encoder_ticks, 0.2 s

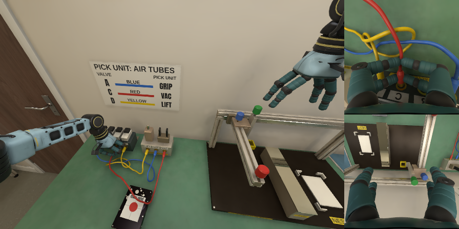R joints 129 49 -104 77 -69 110 118, 490 -315 409, 0 0 -100, 0 100 0, 112, tips 19 -66 131, 19 66 131, -19 66 131, -19 -66 131. L joints 80 54 -104 71 105 -66 -81, 517 342 24, -3 -21 -98, 5 98 -21, 0, tips 19 6 108, 19 -8 108, -19 -13 107, -19 10 107. Torso joints 767. Base. Camera 135 8 619, 78 7 -63, 9 -100 0
3511,2607,859,2923,1264,3303,3394,112,19,-66,131,19,66,131,-19,66,131,-19,-66,131,2957,2664,866,2854,3239,1296,1126,0,19,6,108,19,-8,108,-19,-13,107,-19,10,107,767,0,0,2048

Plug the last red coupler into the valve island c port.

3507,2604,858,2916,1263,3301,3390,112,19,-66,131,19,66,131,-19,66,131,-19,-66,131,2962,2630,856,2804,3259,1293,1105,0,19,-5,99,19,9,92,-19,3,94,-19,-6,93,768,0,0,2048
